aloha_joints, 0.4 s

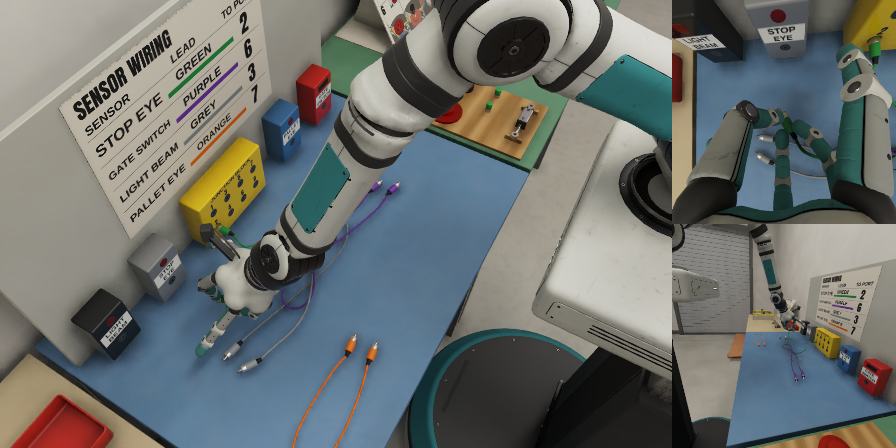R joints -36 52 104 61 -14 119, 605 324 98, 54 12 -84, -69 -51 -51, 16, tips 0 -14 143, 89 -29 145, 13 12 145, -12 12 145, -95 -31 143. Torso joints 830. Base. Camera 207 618 958, 30 -49 -82, -86 -51 -1
[-0.621, 0.909, 1.812, 1.068, -0.250, 2.071, 0.10, 0.000, -0.014, 0.143, 0.089, -0.029, 0.145, 0.013, 0.012, 0.145, -0.012, 0.012, 0.145, -0.095, -0.031, 0.143, 0.830, 0.000, 0.000, 0.000]

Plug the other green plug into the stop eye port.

[-0.643, 1.009, 1.723, 1.025, -0.397, 2.336, 0.01, 0.000, -0.013, 0.143, 0.090, -0.029, 0.145, 0.009, 0.011, 0.144, -0.008, 0.012, 0.144, -0.100, -0.033, 0.140, 0.830, 0.000, 0.000, 0.000]
